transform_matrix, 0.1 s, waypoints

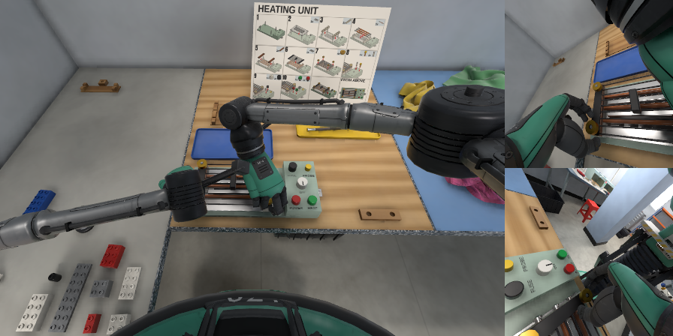R 354 -39 866, -1 0 -100, -86 -51 1, 37, tips 15 21 124, 24 73 125, 7 73 125, -10 40 66, -21 39 59. L 356 137 867, 0 0 -100, -86 -51 0, 38, tips 15 -21 125, 24 -73 126, 6 -73 125, -10 -40 66, -21 -39 60. Base. Head 0 52. Camera 98 0 1363, 57 0 -82, 0 -100 0
right matrix: 0.510 -0.860 -0.006 0.354 -0.860 -0.510 0.000 -0.039 -0.003 0.005 -1.000 0.866; gripper: 0.037; thumb: 0.015 0.021 0.124; index: 0.024 0.073 0.125; middle: 0.007 0.073 0.125; ring: -0.010 0.040 0.066; little: -0.021 0.039 0.059
left matrix: 0.508 -0.861 0.000 0.356 -0.861 -0.508 0.000 0.137 0.000 0.000 -1.000 0.867; gripper: 0.038; thumb: 0.015 -0.021 0.125; index: 0.024 -0.073 0.126; middle: 0.006 -0.073 0.125; ring: -0.010 -0.040 0.066; little: -0.021 -0.039 0.060
base: 0.000 0.000 0.000
head: -0.001 0.909

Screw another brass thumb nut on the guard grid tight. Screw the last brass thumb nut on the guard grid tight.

right matrix: 0.503 -0.864 0.000 0.354 -0.864 -0.503 0.000 -0.040 0.000 0.000 -1.000 0.866; gripper: 0.036; middle: 0.007 0.072 0.125
left matrix: 0.507 -0.862 0.001 0.357 -0.862 -0.507 0.002 0.137 -0.001 -0.002 -1.000 0.866; gripper: 0.037; thumb: 0.015 -0.022 0.125; middle: 0.006 -0.072 0.125; ring: -0.010 -0.040 0.065
head: -0.002 0.901
